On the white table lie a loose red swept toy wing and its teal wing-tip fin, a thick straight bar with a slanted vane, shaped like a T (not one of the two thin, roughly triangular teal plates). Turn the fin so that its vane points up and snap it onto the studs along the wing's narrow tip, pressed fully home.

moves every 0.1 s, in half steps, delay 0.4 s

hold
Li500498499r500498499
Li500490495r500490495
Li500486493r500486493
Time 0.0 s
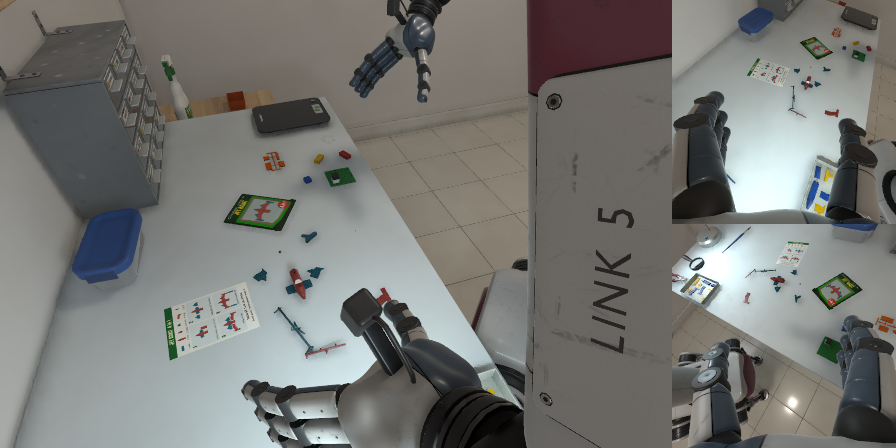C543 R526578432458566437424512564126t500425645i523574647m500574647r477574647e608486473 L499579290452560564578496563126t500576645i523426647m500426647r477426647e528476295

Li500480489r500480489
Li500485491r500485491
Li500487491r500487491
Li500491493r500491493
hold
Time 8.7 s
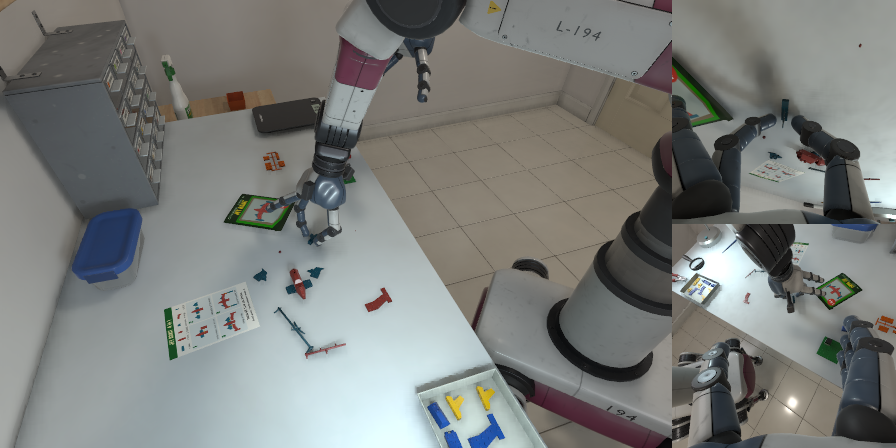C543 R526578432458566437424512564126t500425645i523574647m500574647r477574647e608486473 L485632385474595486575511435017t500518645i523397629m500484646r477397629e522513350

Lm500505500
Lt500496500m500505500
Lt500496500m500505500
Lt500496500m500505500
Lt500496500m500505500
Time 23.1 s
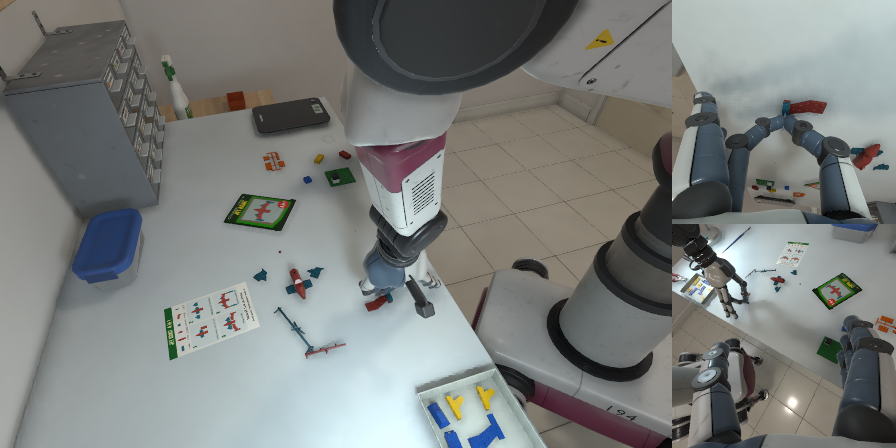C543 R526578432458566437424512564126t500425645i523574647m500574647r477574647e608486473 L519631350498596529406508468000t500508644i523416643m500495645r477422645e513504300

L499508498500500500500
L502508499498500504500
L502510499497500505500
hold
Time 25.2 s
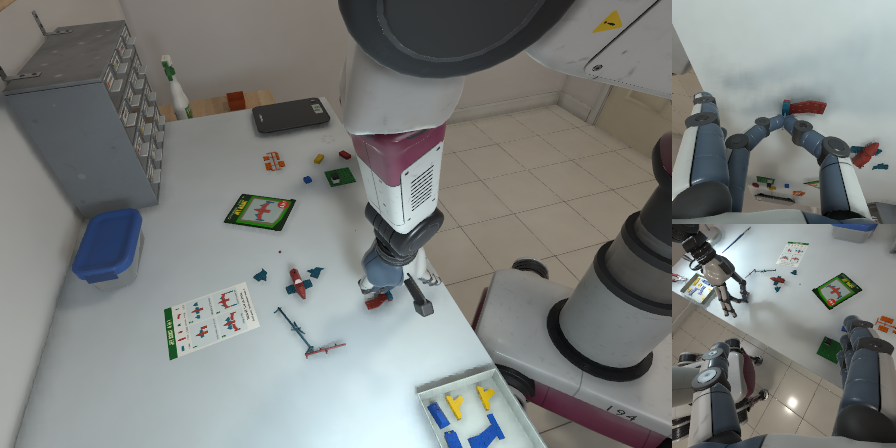C543 R526578432458566437424512564126t500425645i523574647m500574647r477574647e608486473 L519630350500595530406510467000t500508644i523416643m500494646r477422645e514503300

Lt500503500m500497500
Lt500504500m500496500
Lt500509500i500492494m500491500r500488494
Li500487491r500486492
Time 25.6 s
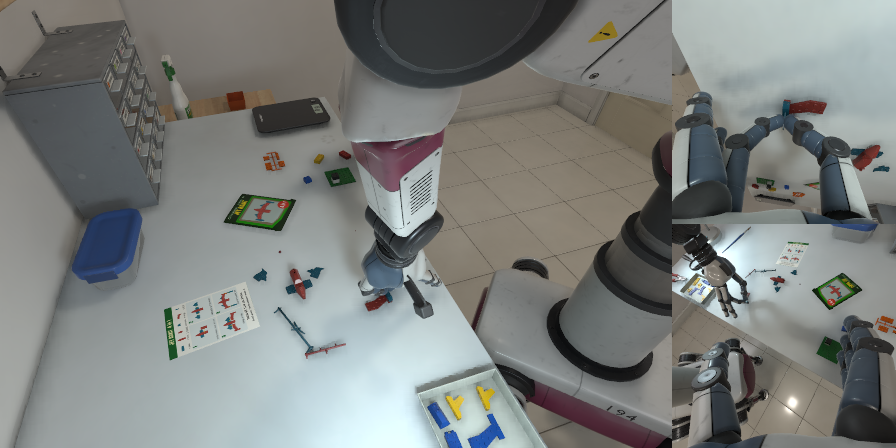C543 R526578432458566437424512564126t500425645i523574647m500574647r477574647e608486473 L519631350500595530406510467000t500509644i523416643m500493647r477422645e514503300

Li500490493m500494500r500483490
Li500490492m500497500r500486490
L500498500t500505501i500493494m500495500r500490493
L500490500t500512501i500494495m500488500r500494495
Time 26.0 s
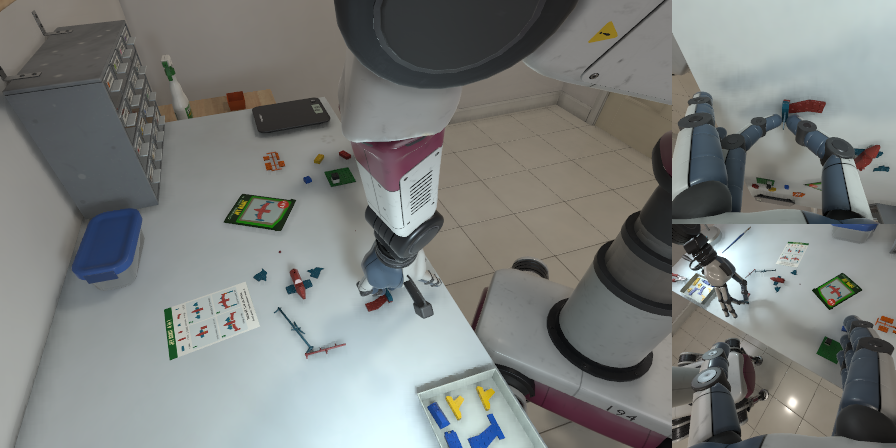C543 R526578432458566437424512564126t500425645i523574647m500574647r477574647e608486473 L519631350500595530406510467007t500513644i523414642m500488646r477420644e514503300

L499478498t500520500m500480500r500497497
L499460498r500499499
L496444498t500512500r500496496
L493430498r500496496
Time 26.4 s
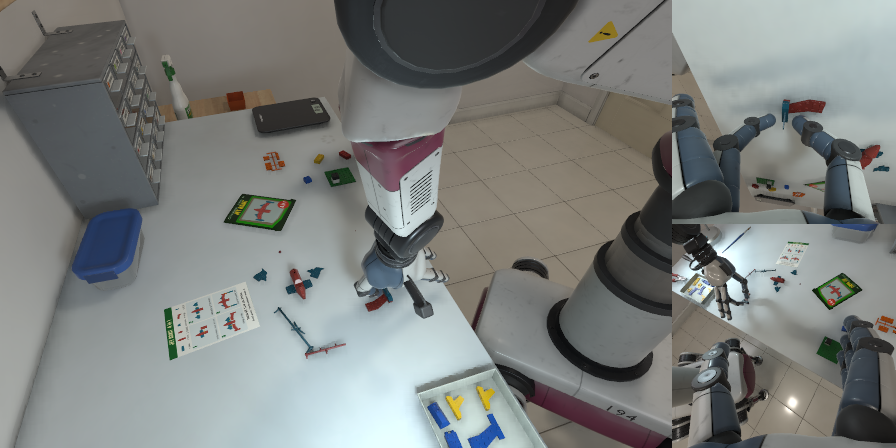C543 R526578432458566437424512564126t500425645i523574647m500574647r477574647e608486473 L519631350500595530406510467020t500519644i523401632m500482646r477401632e514503300

L492422497r500496496
L490430498r500497498
L492444499
L496462498499500498500
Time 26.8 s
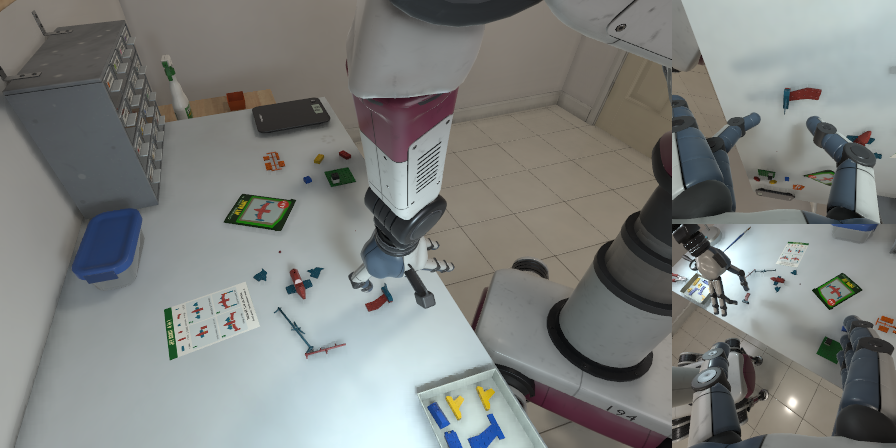C543 R526578432458566437424512564126t500425645i523574647m500574647r477574647e608486473 L519623350500595530406510467056t500537645i523398629m500464646r477400632e517494301

L497476500
hold
L500498500
hold
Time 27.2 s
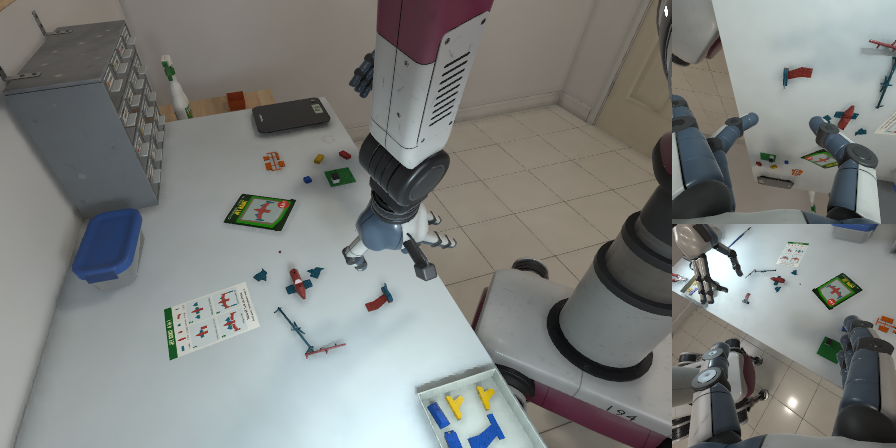C543 R526578432458566437424512564126t500425645i523574647m500574647r477574647e608486473 L517608349500595530406510467059t500539645i523398630m500462646r477399630e526477307

hold
hold
hold
hold
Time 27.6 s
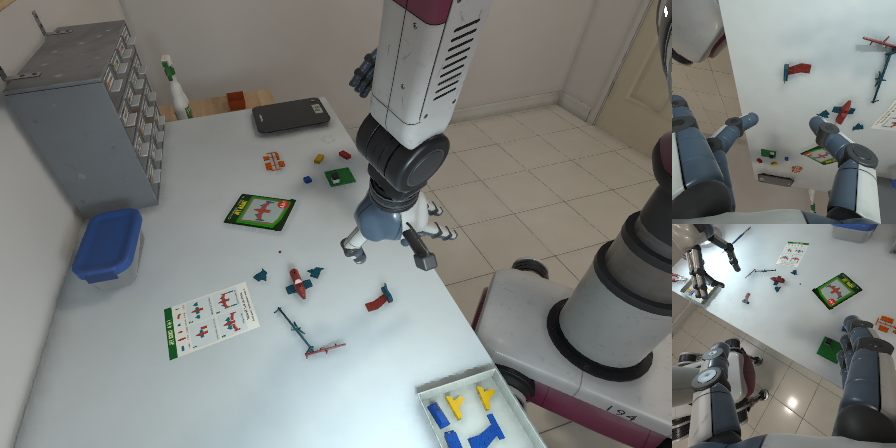C543 R526578432458566437424512564126t500425645i523574647m500574647r477574647e608486473 L517605349500595530406510467059t500539645i523398630m500462646r477398629e529474310

hold
hold
hold
hold
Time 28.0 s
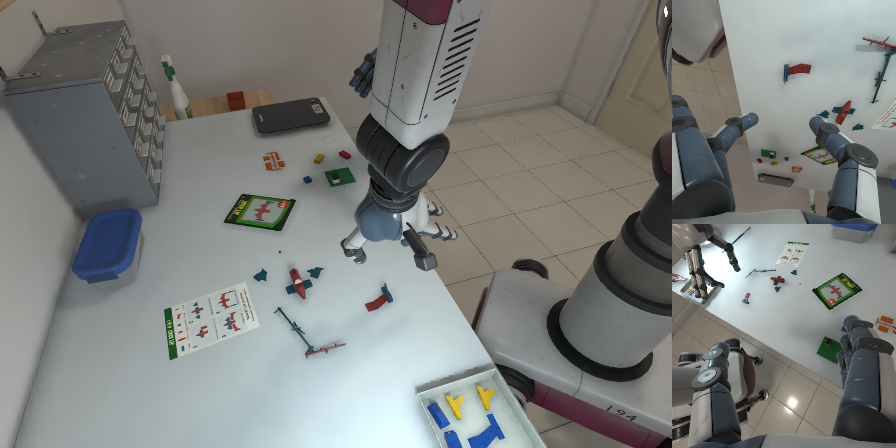C543 R526578432458566437424512564126t500425645i523574647m500574647r477574647e608486473 L517605349500595530406510467059t500539645i523398630m500462646r477398629e529474310

hold
hold
hold
hold
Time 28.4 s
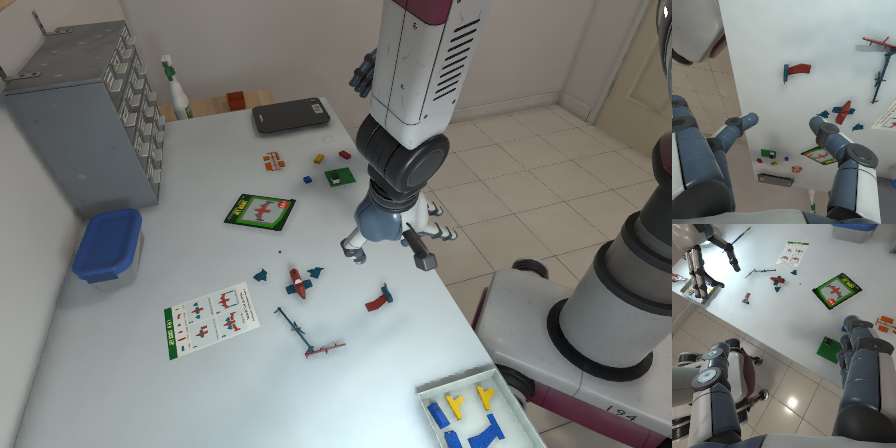C543 R526578432458566437424512564126t500425645i523574647m500574647r477574647e608486473 L517605349500595530406510467059t500539645i523398630m500462646r477398629e529474310

done
